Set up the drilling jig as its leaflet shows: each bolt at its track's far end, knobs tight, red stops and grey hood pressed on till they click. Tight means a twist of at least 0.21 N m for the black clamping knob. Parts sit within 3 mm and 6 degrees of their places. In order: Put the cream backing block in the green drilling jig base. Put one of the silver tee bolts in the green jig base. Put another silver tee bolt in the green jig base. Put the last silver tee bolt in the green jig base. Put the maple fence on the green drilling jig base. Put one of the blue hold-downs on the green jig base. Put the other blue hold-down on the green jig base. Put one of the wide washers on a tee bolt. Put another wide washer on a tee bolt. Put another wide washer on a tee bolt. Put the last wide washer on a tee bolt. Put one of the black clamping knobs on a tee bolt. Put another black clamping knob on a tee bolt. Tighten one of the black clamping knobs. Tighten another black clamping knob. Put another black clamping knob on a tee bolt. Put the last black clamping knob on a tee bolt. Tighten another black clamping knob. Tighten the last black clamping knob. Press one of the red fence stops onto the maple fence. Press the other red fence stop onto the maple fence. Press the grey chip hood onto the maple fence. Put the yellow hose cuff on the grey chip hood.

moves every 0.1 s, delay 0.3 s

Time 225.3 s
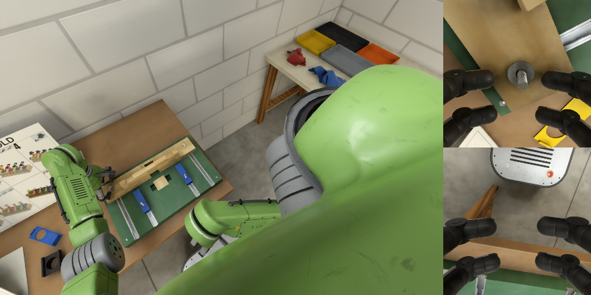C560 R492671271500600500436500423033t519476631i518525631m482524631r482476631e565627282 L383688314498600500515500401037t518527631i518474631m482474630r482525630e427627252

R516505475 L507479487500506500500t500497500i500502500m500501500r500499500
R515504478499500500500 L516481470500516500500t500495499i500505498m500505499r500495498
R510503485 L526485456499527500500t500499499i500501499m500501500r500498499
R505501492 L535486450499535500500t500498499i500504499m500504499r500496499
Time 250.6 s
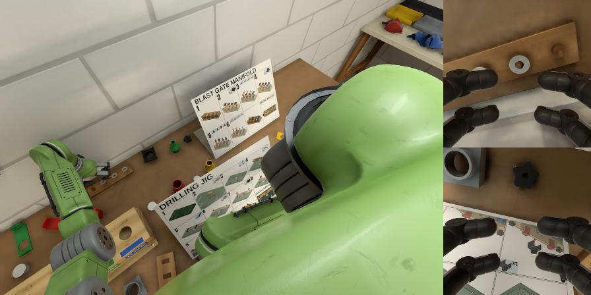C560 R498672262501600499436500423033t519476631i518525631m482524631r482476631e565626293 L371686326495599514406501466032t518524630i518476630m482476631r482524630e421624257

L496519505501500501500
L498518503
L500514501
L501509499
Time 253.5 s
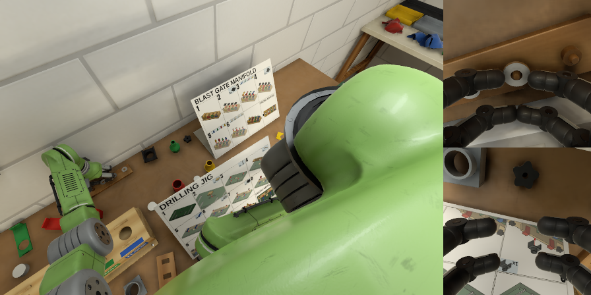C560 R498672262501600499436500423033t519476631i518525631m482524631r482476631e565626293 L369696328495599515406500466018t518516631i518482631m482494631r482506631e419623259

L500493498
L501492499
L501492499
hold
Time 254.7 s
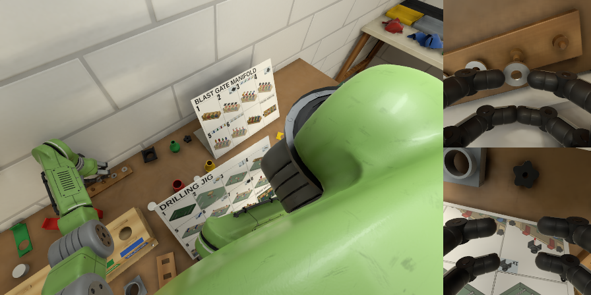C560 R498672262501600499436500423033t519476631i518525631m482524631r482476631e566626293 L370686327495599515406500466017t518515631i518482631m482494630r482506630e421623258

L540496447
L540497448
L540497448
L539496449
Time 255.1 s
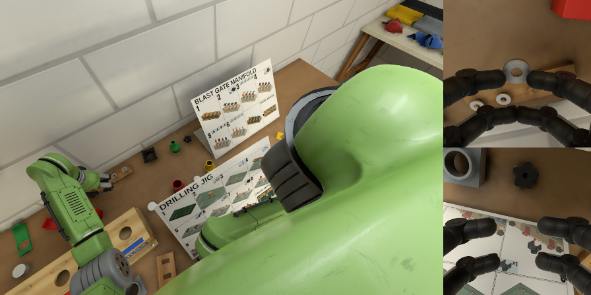C559 R498672262501600499436500423033t519476631i518525631m482524631r482476631e565626293 L385679307495599516406500466016t518515631i518483630m482494630r482506630e437635236

L534497456499500500500
L527498465
L518499476
L511500486
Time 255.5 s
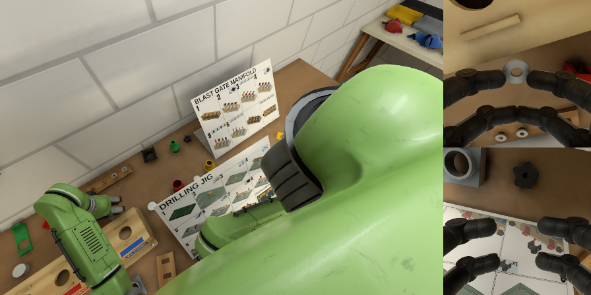C560 R498672262501600499436500423033t519476631i518525631m482524631r482476631e565626293 L400678288495599516406500466016t518515631i518483630m482494630r482506630e448638221

L505501493
hold
hold
hold
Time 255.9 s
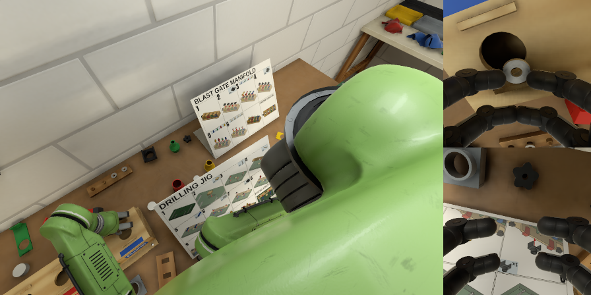C559 R498672262501600499436500423033t519476631i518525631m482524631r482476631e565626293 L408677278494599516406500466016t518515631i518483630m482494630r482506630e456638211

B500501500
B500507500
B500519500
B501532501
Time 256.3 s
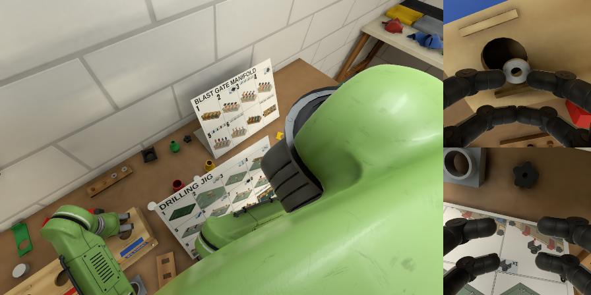C560 R498672262501600499436500423033t519476631i518525631m482524631r482476631e565626293 L409677277495599515406500466016t518515631i518483630m482494630r482506630e457638210

B501543501
B501551501
B501556501
B501557501
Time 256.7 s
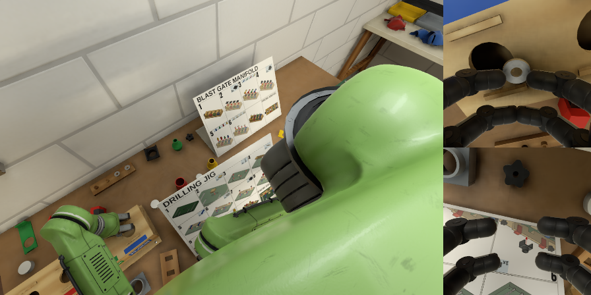C560 R497672261500600499436499423033t519476631i518525631m482524631r482476631e562626291 L407677276494599515406499466016t518515631i518483630m482494630r482506630e454637208

B501555501
B501549500
B501539500
B501528501
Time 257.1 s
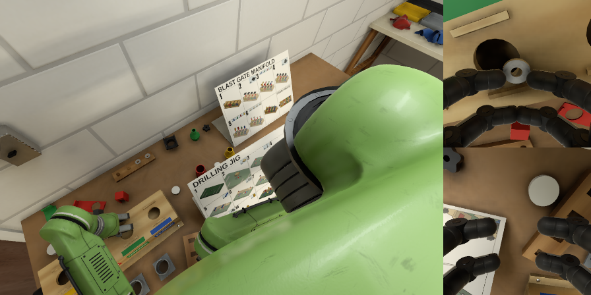C559 R498672262501600499436500423033t519476631i518525631m482524631r482476631e566626294 L409678277495599515406501466016t518515631i518483630m482494630r482506630e457638211

B501515501
hold
hold
hold
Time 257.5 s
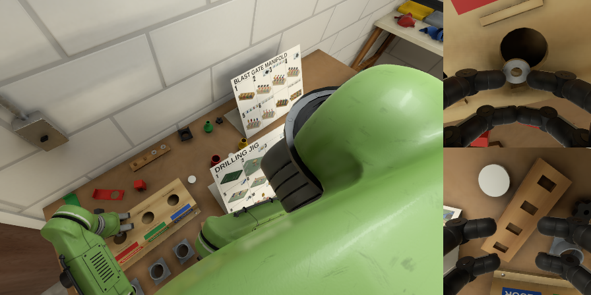C559 R499672263501600499436500423033t519476631i518525631m482524631r482476631e567626294 L410678278495599516406501466016t518515631i518483630m482494630r482506630e458638212

hold
hold
hold
hold
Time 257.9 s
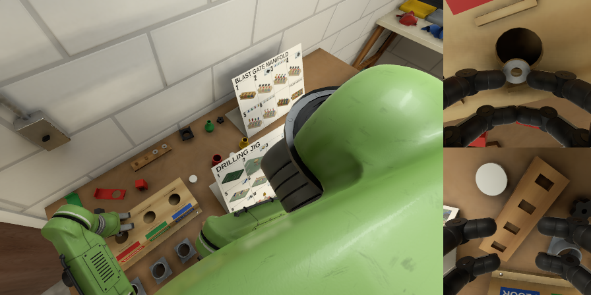C560 R498672262501600499436500423033t519476631i518525631m482524631r482476631e564626292 L408677277494599515406500466016t518515631i518483630m482494630r482506630e455638210

hold
hold
R500500502
R492501510500502500500
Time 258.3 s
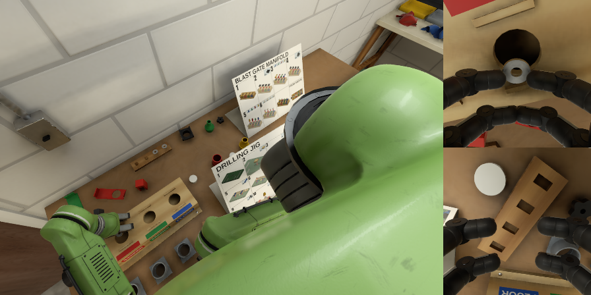C559 R498672262501600499436500423033t519476631i518525631m482524631r482476631e566626293 L409678277495599515406500466016t518515631i518483630m482494630r482506630e457638211

R482501519501504501500
R471502529501506501500
R463503537501507501500
R460504542502508501500
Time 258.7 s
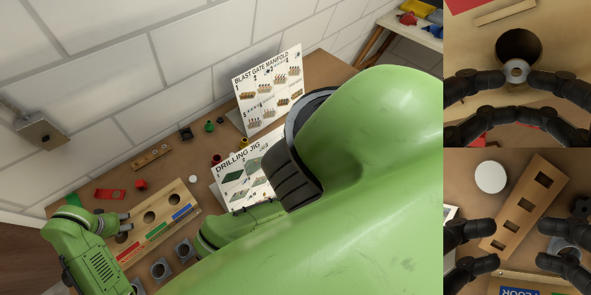C560 R495672265501600499435500424033t519476631i518525631m482524631r482476631e565626287 L408677277495599515406500466016t518515631i518483630m482494630r482506630e456638210

R459503544502508502500
R458503545502508502500
R457503546503509502500
R456502546503509501500
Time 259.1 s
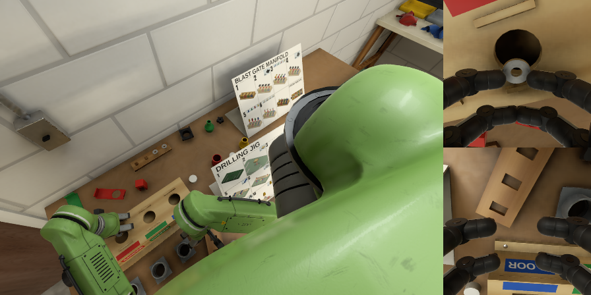C559 R480674281500600500427500431033t519476631i518525631m482524631r482476631e551630275 L409677277495599515406500466016t518515631i518483630m482494630r482506630e456638211

R457502546503508501500
R458503546502508502500
R458504546502509502500
R458503546503509502500
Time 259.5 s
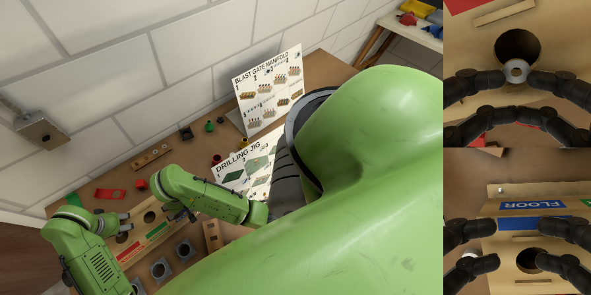C559 R464675297499600502420500440033t519476631i518525631m482524631r482476631e535633276 L409677277495599515406500466016t518515631i518483630m482494630r482506630e457638210

R459502545503508502500
R458502545503508502500
R457502545503508502500
R457502545503508502500
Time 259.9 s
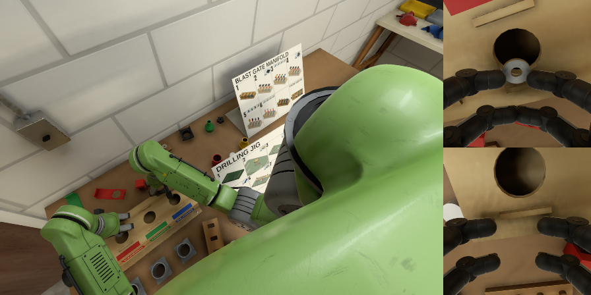C559 R444677319498600504413500451033t519476631i518525631m482524631r482476631e510633287 L409677277495599515406500466016t518515631i518483630m482494630r482506630e457638210

R459502546503508502500
R469501550503507502500
R481501552503506502500
R497505547503503502500
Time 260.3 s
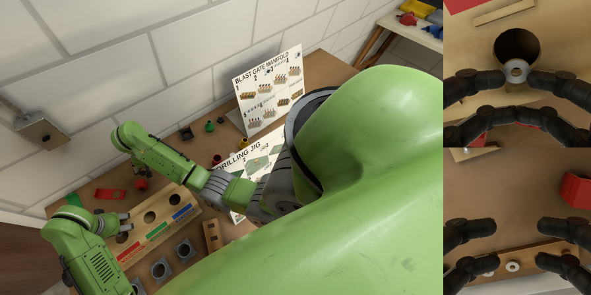C560 R428679336498600507408501461033t519476631i518525631m482524631r482476631e496628296 L409677277495599515406500466016t518515631i518483630m482494630r482506630e457638210

R509509537503501502500
R510513521
R505513506
R501509499
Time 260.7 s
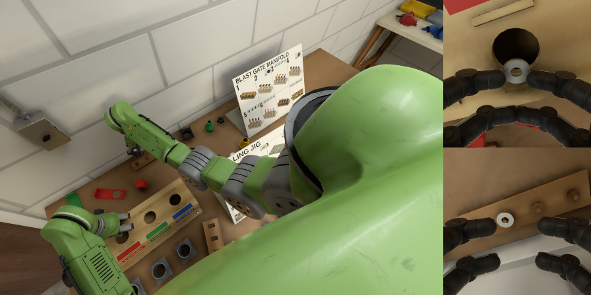C560 R420681359497599510405501468033t519476631i518525631m482524631r482476631e485619310 L409678277495599515406500466016t518515631i518483630m482494630r482506630e458637210

R500504497501500501500
hold
hold
hold
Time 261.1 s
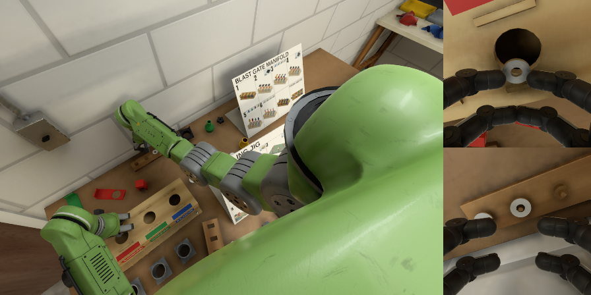C560 R421685363496599511405500469033t519476631i518525631m482524631r482476631e485620310 L409677277495599515406500466016t518515631i518483630m482494630r482506630e457637210

hold
hold
hold
R502499499
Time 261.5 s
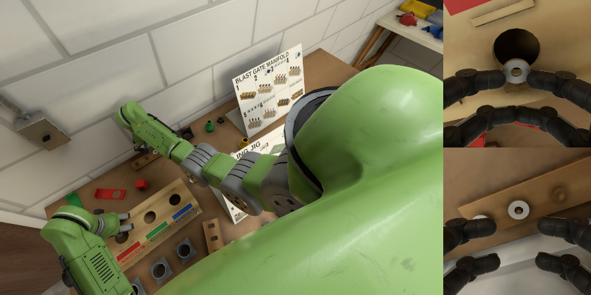C560 R421686362496599512405500469033t519476631i518525631m482524631r482476631e486621310 L409677277495599515406500466016t518515631i518483630m482494630r482506630e457637210

hold
hold
hold
R498507502500499500500
R496515504
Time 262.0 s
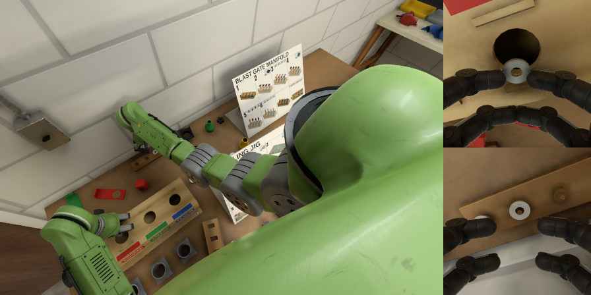C560 R422686362496599512405500469033t519476631i518525631m482524631r482476631e486621310 L409677277495599515406500466016t518515631i518483630m482494630r482506630e457637210

R497518503
R499517501
R501513500
R501509499
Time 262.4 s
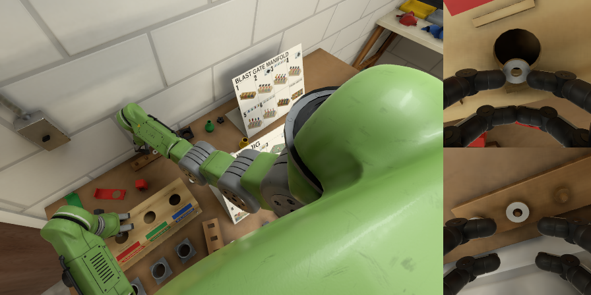C560 R420691364496599512405500468033t519476631i518525631m482524631r482476631e484619312 L409677277495599515406500466016t518515631i518483630m482494630r482506630e457637210

hold
hold
hold
Rt500503500i500495500m500495500r500505500
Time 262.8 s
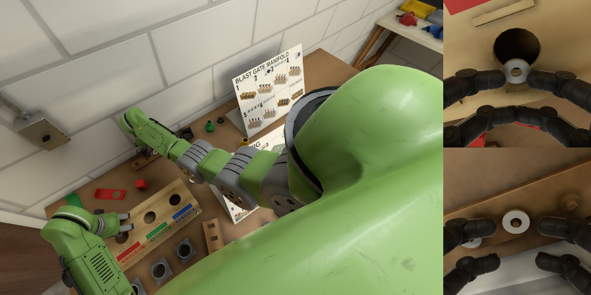C560 R420695364496599512405500468033t519476631i518525631m482524631r482476631e483619312 L409677277495599515406500466016t518515631i518483630m482494630r482506630e457637210

hold
Ri500494500m500495500r500505500
Rt500503500i500494500m500495500r500505500
Rt500503500i500495500m500495500r500505500
Rt500503500i500494500m500495500r500505500
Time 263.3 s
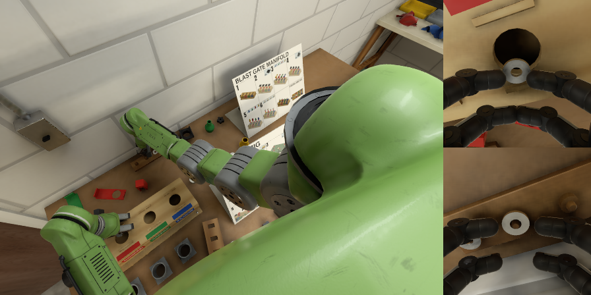C560 R420695364496599512405500468027t519478631i518521631m482521631r482479631e483619312 L409677277495599515406500466016t518515631i518483630m482494630r482506630e457637210

Rt500504500i500494500m500495500r500505500
Rt500499500i500499500m500495500r500505500
Rm500494500r500505500
Rm500494500r500505500
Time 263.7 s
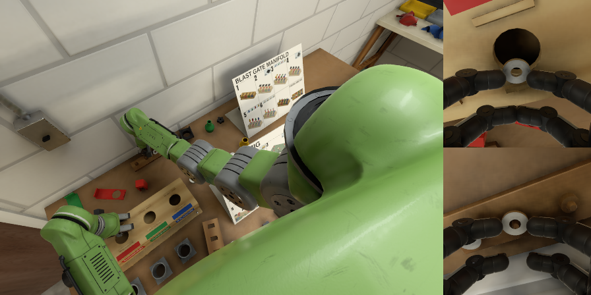C560 R420695364496599512405500468018t519481631i518515631m482515631r482485631e483619312 L409677277495599515406500466016t518515631i518483630m482494630r482506630e457637210

Ri500500499m500494500r500505500
Rm500495500r500505500
Rt500505499i500495498m500497498r500503498
Rt500507498i500492497m500495496r500505497
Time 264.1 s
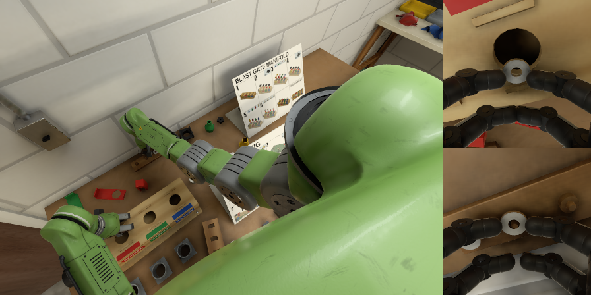C560 R420695364496599512405500468018t519480631i518515632m482509631r482491631e483619312 L409678277495599515406500466016t518515631i518483630m482494630r482506630e457638210

Rr500505496
Rt500506497i500491496
R501500500
R501499500
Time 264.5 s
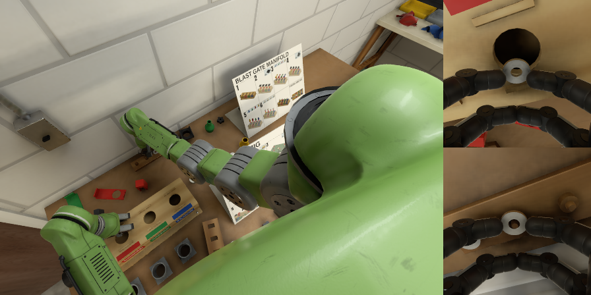C560 R420695364496599512405500468017t519482631i518515632m482506630r482493630e483619312 L409677277495599515406500466016t518515631i518483630m482494630r482506630e457638210

R501497499
R501495499
R501492500
R501491500
R501491500
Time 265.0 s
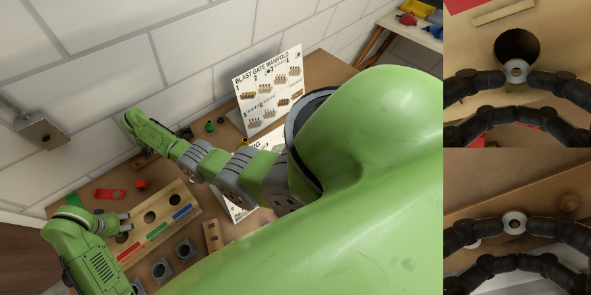C560 R420695364496599512405500468017t519482631i518515632m482506630r482494630e483619312 L409678277495599515406500466016t518515631i518483630m482494630r482506630e457638210

R501494499
hold
hold
R501499500
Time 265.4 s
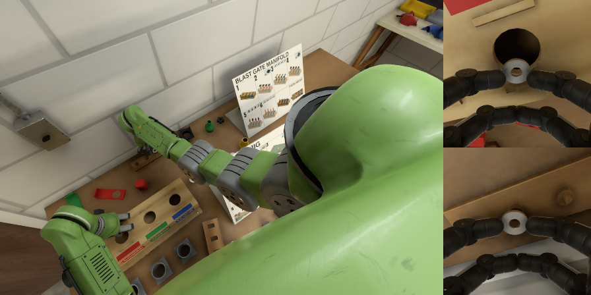C560 R420692364495599512405500468017t519482631i518515632m482506630r482494630e484619312 L409677277495599515406500466016t518515631i518483630m482494630r482506630e457637210

hold
R502491499 L505497494499500500500
R502477498 L513493484498500499500
R503469486 L522489472497500499500
R506472466 L528486463496500499500
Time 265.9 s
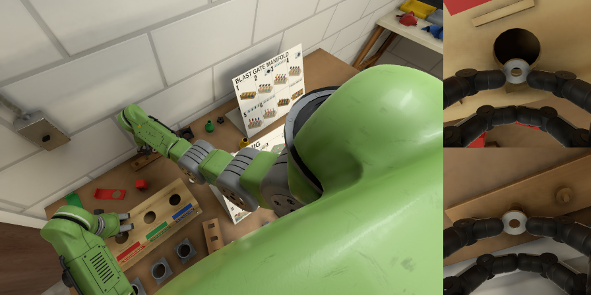C560 R420690364496599512405500468017t519482631i518515632m482506630r482494630e484620311 L410677276495599515406500466016t518515631i518483630m482494630r482506630e458637209

R512480449 L532485458495500498500
R516486442 L534485457494501498500
R526495440 L531486462494501498500
R500501505500500500500 L499501504500500500500
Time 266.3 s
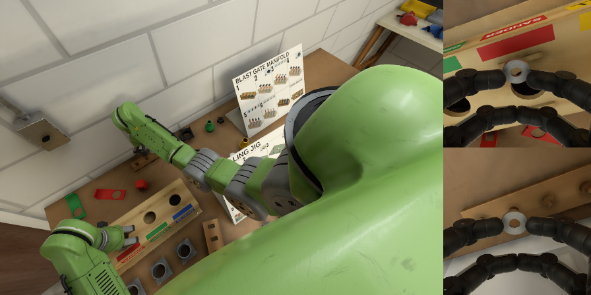C560 R422680355495599512405499468017t519482631i518515632m482506630r482494630e487622307 L419673264496599511406500465016t518515631i518483630m482494630r482506630e463635201

L488506520
hold
hold
hold
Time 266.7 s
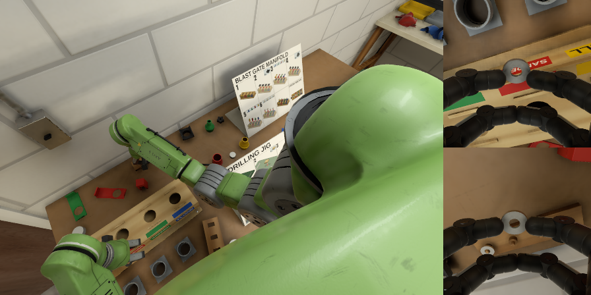C559 R422676349493599515405498468017t519482631i518515632m482506630r482494630e493628301 L423670259497600508406500466016t518515631i518483630m482494630r482506630e467630195

R495495486
R488493475
R483493470
R483494467
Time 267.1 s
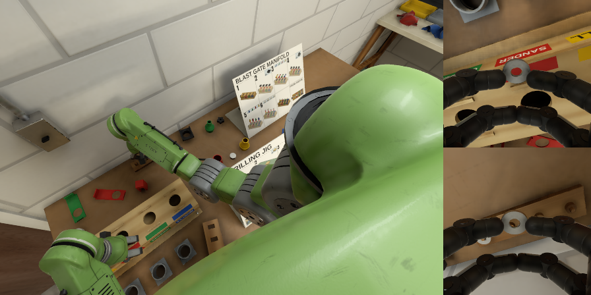C560 R422676346494599513405498468017t519482631i518515632m482506630r482494630e491626300 L423670258497600508406500466016t518515631i518483630m482494630r482506630e467631195

R489493458
R500491448
R519489448
R536489452
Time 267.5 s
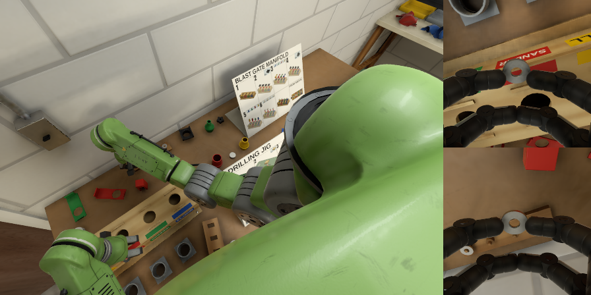C559 R416674335494599514405499468017t519482631i518515632m482506630r482494630e488625297 L423670259497600508406500466016t518515631i518483630m482494630r482506630e467632196

R546491458
R550492462t500506498i500491496m500495497r500505498
R551494464
R550495464
